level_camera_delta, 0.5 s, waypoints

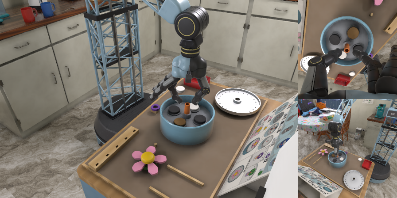R 117 515 724, 0 100 0, -98 0 21, 31, tips 0 -28 176, 30 124 157, 0 26 178, -30 122 159. Camera 666, -2 58 82, 100 4 0

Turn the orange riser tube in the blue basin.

R501524499500500500501t500500500i500499500m500500500r500503497
